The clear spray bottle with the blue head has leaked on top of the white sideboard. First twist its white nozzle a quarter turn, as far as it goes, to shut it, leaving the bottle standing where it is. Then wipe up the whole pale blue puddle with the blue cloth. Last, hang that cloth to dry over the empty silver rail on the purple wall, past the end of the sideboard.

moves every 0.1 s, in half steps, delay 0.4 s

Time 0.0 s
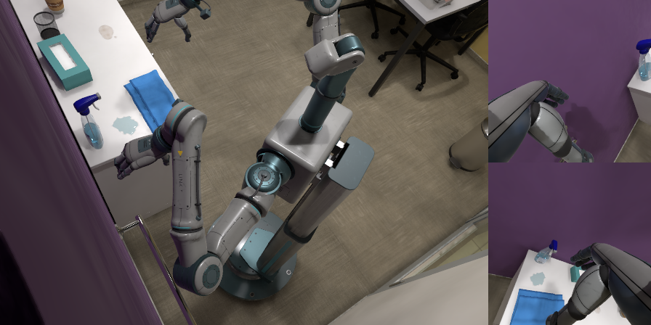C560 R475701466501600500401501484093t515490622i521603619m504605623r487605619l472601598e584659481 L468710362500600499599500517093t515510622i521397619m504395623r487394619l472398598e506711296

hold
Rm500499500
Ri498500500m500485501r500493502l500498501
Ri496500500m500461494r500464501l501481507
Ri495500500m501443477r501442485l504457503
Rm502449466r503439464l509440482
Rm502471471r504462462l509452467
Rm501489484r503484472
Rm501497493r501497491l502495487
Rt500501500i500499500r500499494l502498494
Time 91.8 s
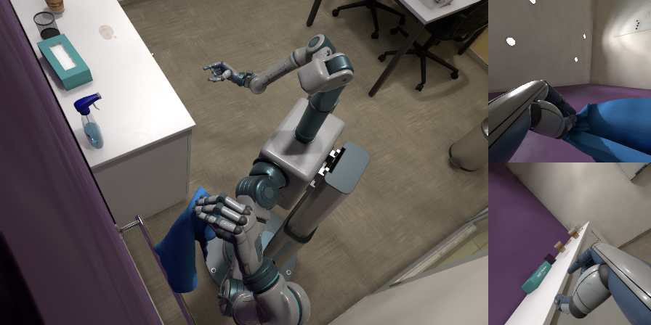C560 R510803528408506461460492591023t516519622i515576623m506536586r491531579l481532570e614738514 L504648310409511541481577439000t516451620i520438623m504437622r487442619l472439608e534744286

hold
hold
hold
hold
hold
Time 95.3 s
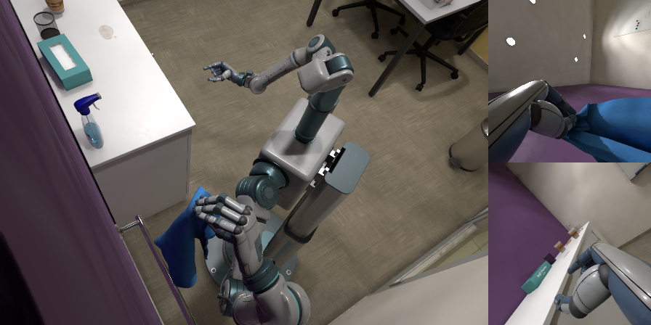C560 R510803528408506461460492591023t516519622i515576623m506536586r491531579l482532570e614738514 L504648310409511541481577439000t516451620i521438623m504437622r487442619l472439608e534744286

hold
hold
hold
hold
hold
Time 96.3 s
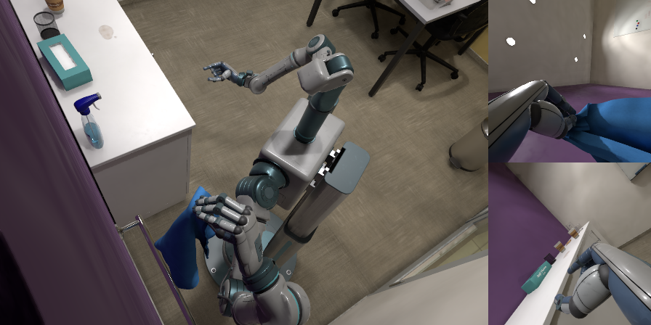C560 R510803528408506461460492591023t516519622i515576623m506536586r491531579l482532570e614738514 L504648310409511541481577439000t516451620i520438623m504437622r487442619l472439608e534744286

hold
R501498484496492505500 L494502495497500502500
R502496469492480509500 L484504489495500504500e478502504
R504494452486470511500 L475508483494500505500e465500506
R506492441481462511500 L467512479492498506500
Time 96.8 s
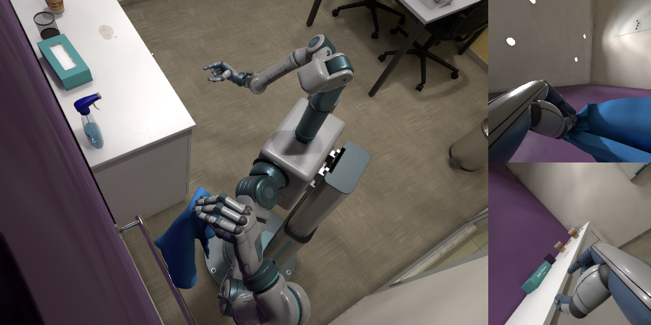C560 R510803528408506461460492591023t516519622i515576623m506536586r491531579l482532570e614738514 L504648310409511541481577439000t516451620i521438623m504437622r487442619l472439608e534744286

R508488437480458513500 L465512476492496506500
R510484436478456511500 L468510477491496504500
R509482438479456508500 L468510477491498504500
R508480440479456508500 L466512478490498507500
R509478441478456507500 L465512476490498507500
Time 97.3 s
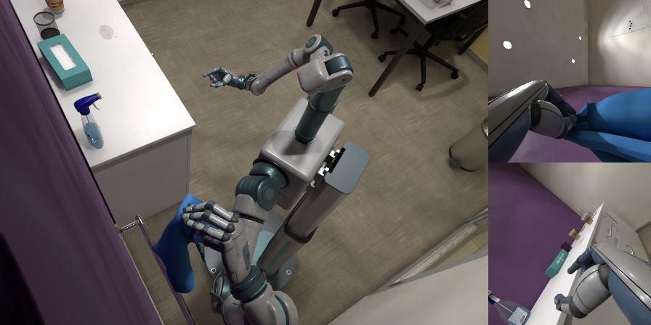C560 R511801517418494443443497582023t516519622i515576623m506536586r491531579l481532570e612738515 L499649306409509540479573435000t516451620i520438623m504437622r487442619l472439608e529744287

R512478442478456504500 L465512476491496504500
R511476444480456503500e474502499 L468512477492496506500
R512474446480456503500 L469510478492498506500
R511480457484464502500 L474508482494498505500t503477486
R506486471488474501500 L481506487495498504500
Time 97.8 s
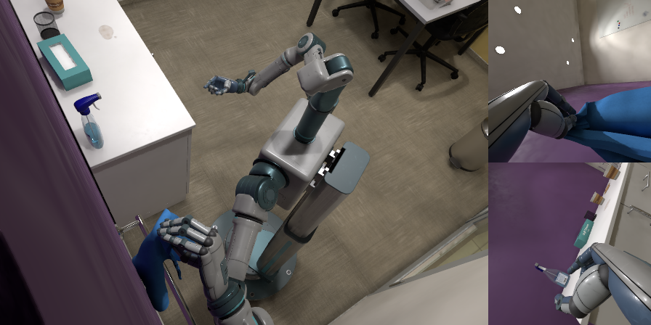C560 R514794498451472417413506549023t516519622i515576623m506536586r491531579l481532570e604738515 L489653300407507537476565428000t516451620i520438623m504437622r487442619l472439608e527745287

R504494485494486502500 L490504493
hold
R500500500
hold
hold
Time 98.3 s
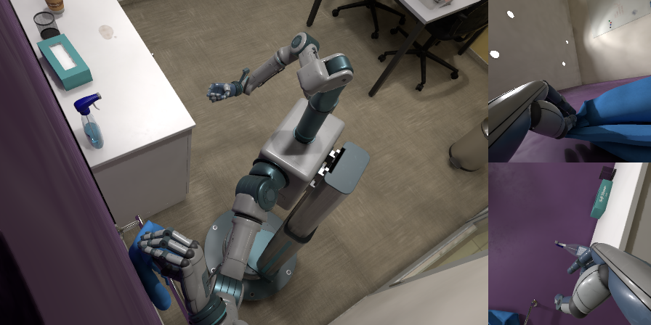C560 R518789486479458411402509518023t516519622i515576623m506536586r491531579l481532570e598738515 L482655295406505535474560424000t516451620i520438623m504437622r487442619l472439608e525744288

hold
L500500500498500501500
hold
hold
hold
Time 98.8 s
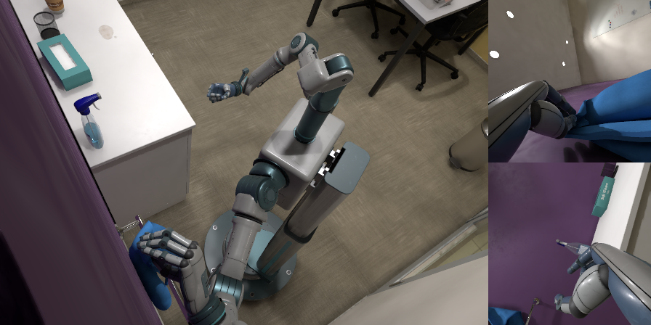C560 R518789486480458411402509518023t516519622i515576623m506536586r491531579l481532570e597738515 L482655295406505535475560424000t516451620i520438623m504437622r487442619l472439608e525744288

hold
hold
hold
hold
hold
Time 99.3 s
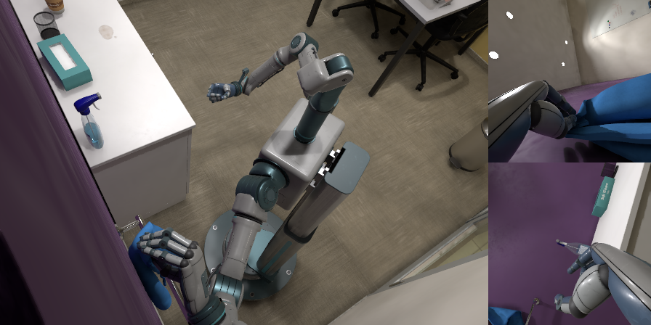C560 R518789486480458411402509518023t516519622i515576623m506536586r491531579l481532570e597738515 L482655295406504535474559424000t516451620i520438623m504437622r487442619l472439608e525744288

hold
hold
hold
hold
hold
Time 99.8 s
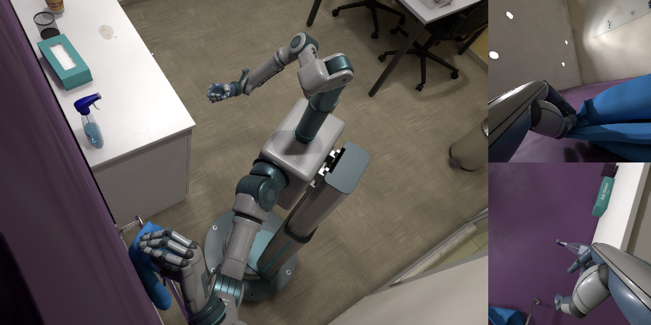C560 R518789486480458411402509518023t516519622i515576623m506536586r491531579l481532570e597738515 L482655295406504535474559424000t516451620i520438623m504437622r487442619l472439608e525744288

hold
hold
hold
hold
hold
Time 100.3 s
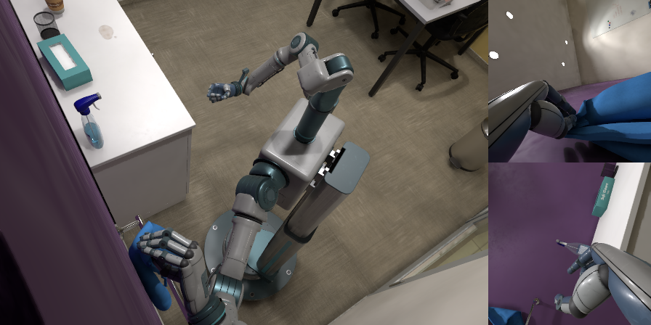C560 R518789486480458411402509518023t516519622i515576623m506536586r491531579l481532570e597738515 L482655295406504535474559424000t516451620i520438623m504437622r487442619l472439608e525744288

hold
hold
hold
hold
hold
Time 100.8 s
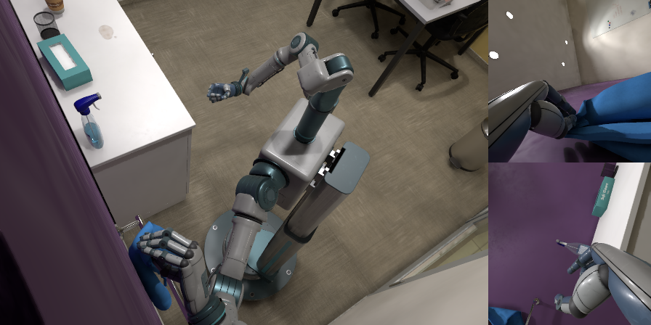C560 R518789486480458411402509518023t516519622i515576623m506536586r491531579l481532570e597738515 L482655295406504535474559424000t516451620i520438623m504437622r487442619l472439608e525744288

hold
hold
hold
hold
hold
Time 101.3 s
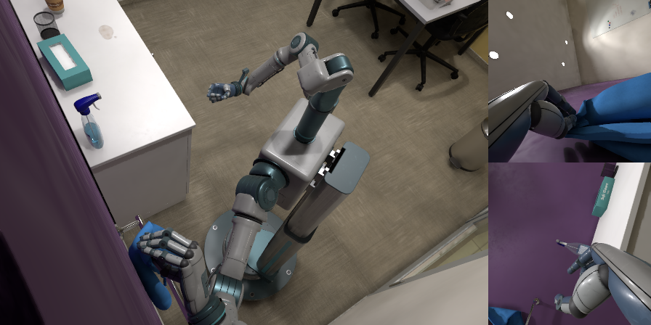C560 R518789486480458411402509518023t516519622i515576623m506536586r491531579l481532570e597738515 L482655295406504535474559424000t516451620i520438623m504437622r487442619l472439608e525744288

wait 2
L500512500499498498500
L500528500495496496500
L500542497490496497500
L499554496490496497500
L498560497489494496500
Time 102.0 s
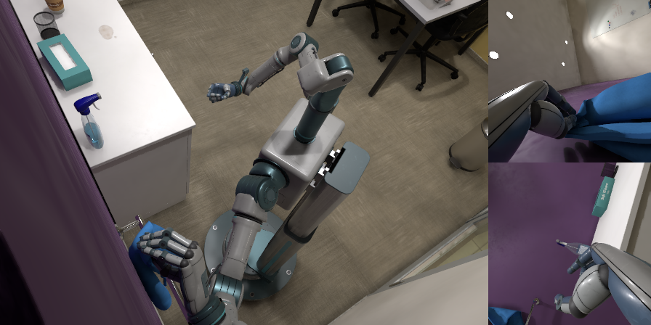C560 R518789486480458411402509518023t516519622i515576623m506536586r491531579l481532570e597738515 L482655295406504535474559424000t516451620i520438623m504437622r487442619l472439608e525744288

L497560500489494496500
L500560503491496494500
L500560503491498494500
L498560501491500494500
L498560501491498494500
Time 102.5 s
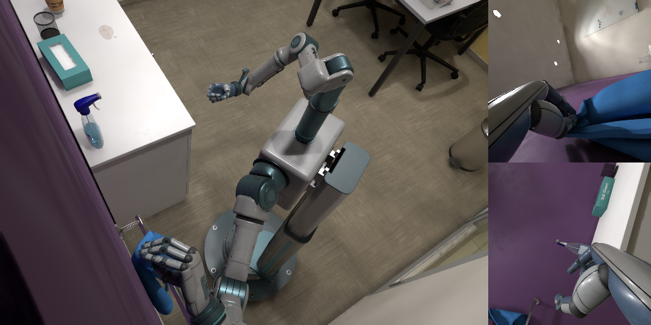C560 R518789486480458411402509518023t516519622i515576623m506536586r491531579l481532570e597738515 L482667294405509530480554419000t516451620i520438623m504438622r487442619l472439608e530752288

L500560500491496494500
L502560499492496496500
L502560499494498495500
L500560497492498493500
L500560500492498493500
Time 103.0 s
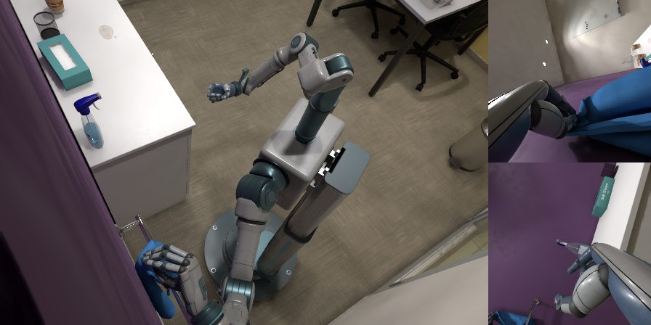C560 R518789486480458411402509518023t516519622i515576623m506536586r491531579l481532570e597738515 L481682294405515527484549414000t516451620i520438623m504438622r487442619l472439608e537762291

L502560503492498496500
L502560506492498496500
L503558508494500495500
L502546506495500496500
L502534503
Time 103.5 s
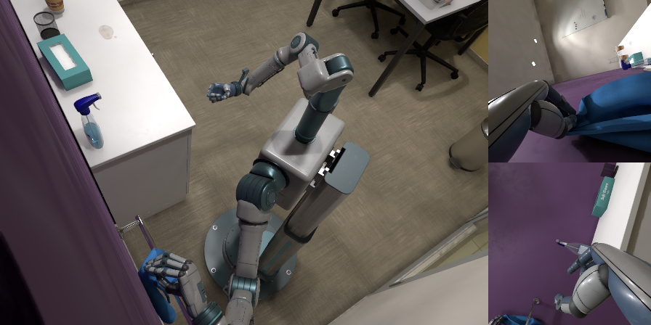C560 R518789486480458411402509518023t516519622i515576623m506536586r491531579l481532570e597738515 L482701293405521522489543410000t516451620i520438623m504438622r487442619l472439608e543772296

L501518502498500497500
hold
hold
hold
hold
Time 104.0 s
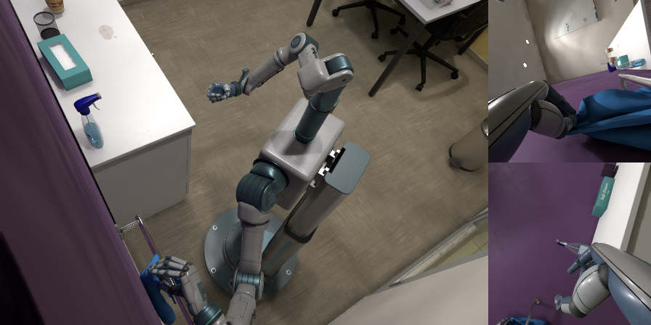C560 R518789486480458411402509518023t516519622i515576623m506536586r491531579l481532570e597738515 L482715295405524519491538408000t516451620i520438623m504438622r487442619l472439608e547780302

hold
hold
hold
hold
hold
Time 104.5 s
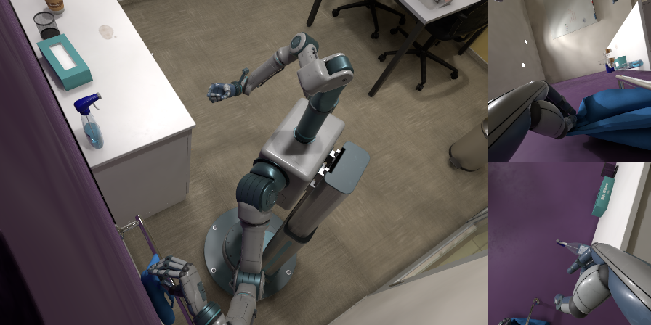C560 R518789486480458411402509518023t516519622i515576623m506536586r491531579l481532570e597738515 L482715295405526519491538408000t516451620i520438623m504438622r487442619l472439608e548780302

hold
hold
hold
hold
hold
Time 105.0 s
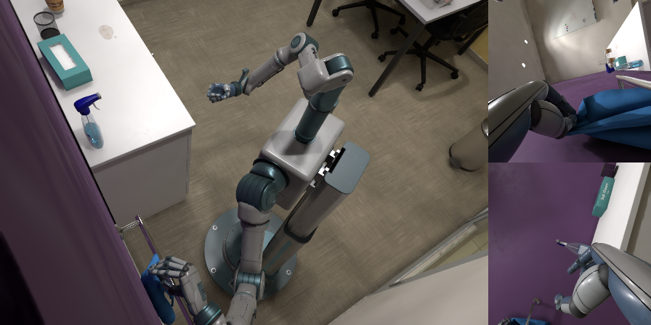C560 R518789486480458411402509518023t516519622i515576623m506536586r491531579l481532570e597738515 L482715295405526519491538408000t516451620i520438623m504438622r487442619l472439608e548780302

hold
hold
hold
hold
hold
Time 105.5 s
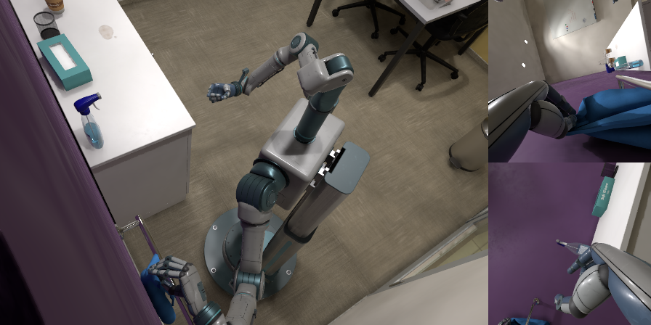C560 R518789486480458411402509518023t516519622i515576623m506536586r491531579l481532570e597738515 L482715295405526519491538408000t516451620i520438623m504438622r487442619l472439608e548780302

hold
hold
hold
hold
hold
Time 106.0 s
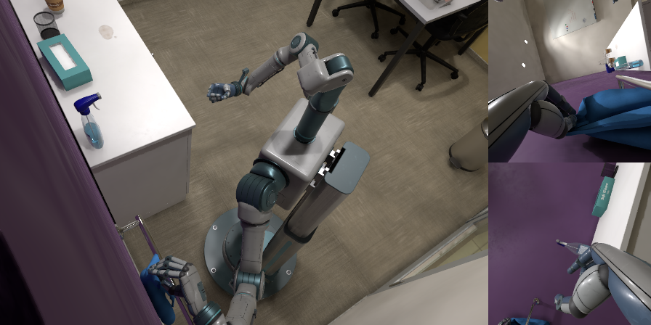C560 R518789486480458411402509518023t516519622i515576623m506536586r491531579l481532570e597738515 L482715295405526519491538408000t516451620i520438623m504438622r487442619l472439608e548780302

hold
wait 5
L505512504498498501500
L510524507496498501500
L517536513491496502500
L520548517488494501500
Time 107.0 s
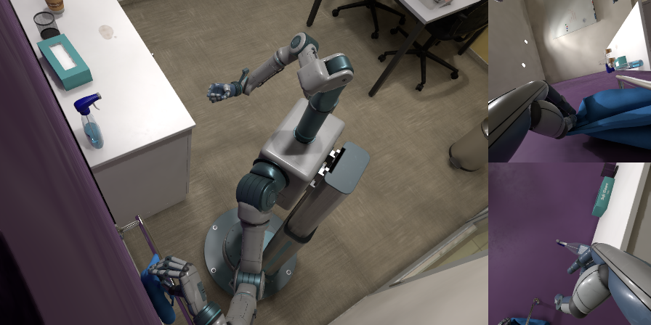C560 R518789486480458411402509518023t516519622i515576623m506536586r491531579l481532570e597738515 L482715295405526519491538408000t516451620i520438623m504438622r487442619l472439608e548780302

L524552519488494501500
L527550520488496501500
L528548521489496498500
L528548521489496498500
L531548522489496498500
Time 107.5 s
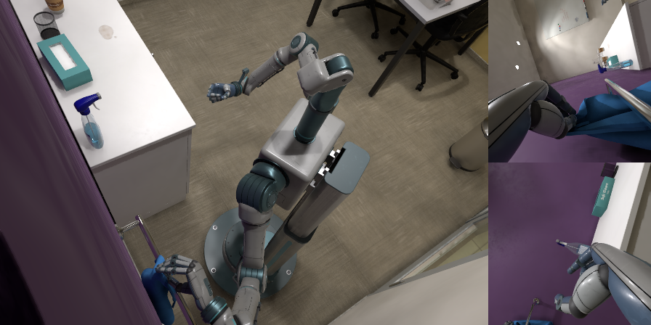C560 R518789486480458411402509518023t516519622i515576623m506536586r491531579l481532570e597738515 L486724297404525514495531405000t516451620i520438623m504438622r487442619l472439608e551785308

L531546522492496499500
L526548518490496497500
L519554513492498496500
L512556509494502495500
L505558504494502495500
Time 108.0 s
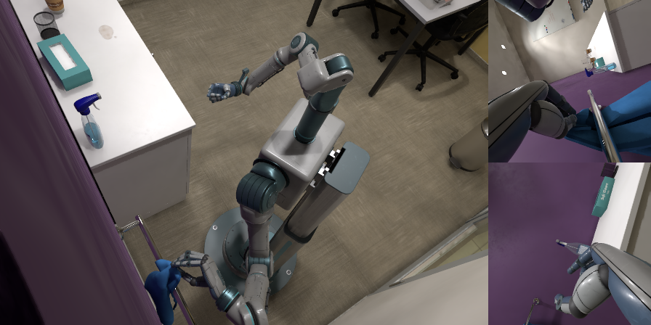C560 R518789486480458411402509518023t516519622i515576623m506536586r491531579l481532570e597738515 L495738303404526506499521402000t516451620i520438623m504438622r487442619l472439608e559793321

L503558500494502495500
L502558503495502494500
L502560503497504492500
L500558500497504492500
L499560498497506492500
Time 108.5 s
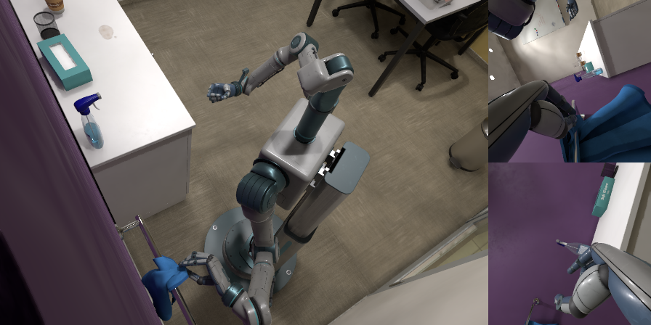C560 R518789486480458411402509518023t516519622i515576623m506536586r491531579l481532570e597738515 L499753305404529503501515401000t516451620i520438623m504438622r487442619l472439608e565798333

L498558497497510490500
L496558498498510487500
L496556498499510488500e522492496
L498546497498508491500e525488494
L499532498497506492500e518490494
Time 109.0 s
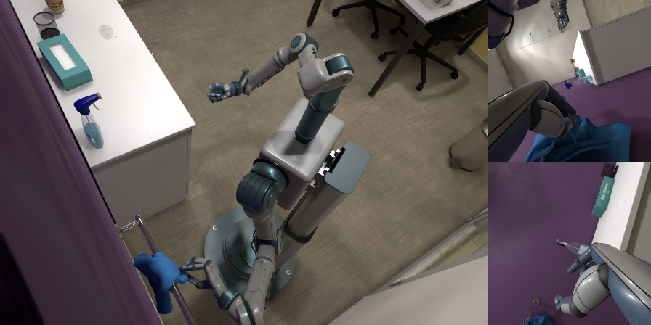C560 R518789486480458411402509518023t516519622i515576623m506536586r491531579l481532570e597738515 L499769305407535507497511401000t516451620i520438623m504438622r487442619l472439608e569799341

L500516500e508496497
L500506500
hold
hold
hold
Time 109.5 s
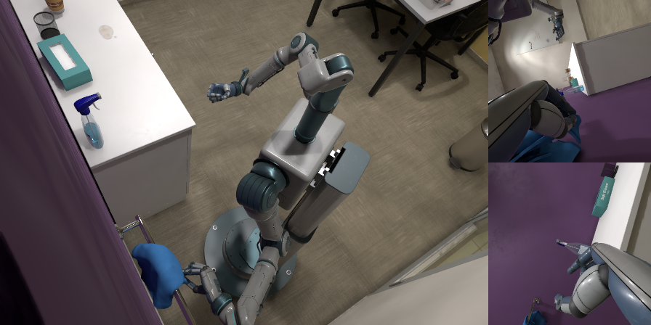C560 R518789486480458411402509518023t516519622i515576623m506536586r491531579l481532570e597738515 L498781305411543513490510401000t516451620i520438623m504438622r487442619l472439608e574796340

hold
hold
hold
hold
hold
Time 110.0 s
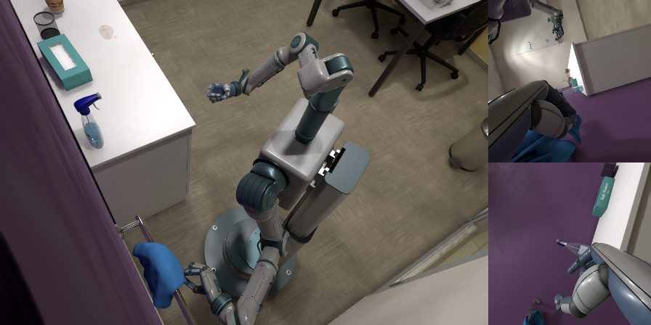C560 R518789486480458411402509518023t516519622i515576623m506536586r491531579l482532570e597738515 L498782305411543513490510401000t516451620i520438623m504438622r487442619l472439608e574797340

hold
hold
hold
hold
hold
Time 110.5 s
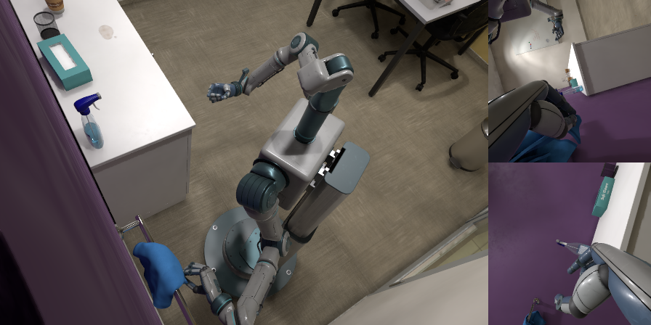C560 R518789486480458411402509518023t516519622i515576623m506536586r491531579l481532570e597738515 L498782305411543513490510401000t516451620i520438623m504438622r487442619l472439608e574797340

Lt503478486i500517495m500504498r500499500
Lt501489493i500510497m500501499r500496500l500497500
Lt499510500i500500499m500496500r500491500l501495500
Lt499523502i500493500m500493501r500491500l500490500
Lt499524502i500492500m500492501r500492500l500491500
Lm500495501
Lt500506500m500498500
hold
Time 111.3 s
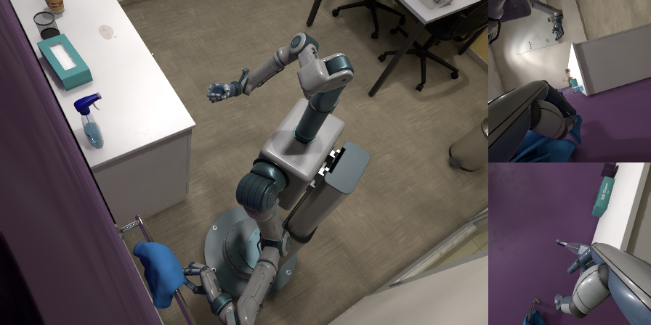C560 R518789486480458411402509518023t516519622i515576623m506536586r491531579l481532570e597738515 L498782305411543513490510401000t516452620i521438623m504437622r487439619l473438608e574797340

hold
hold
hold
hold
hold
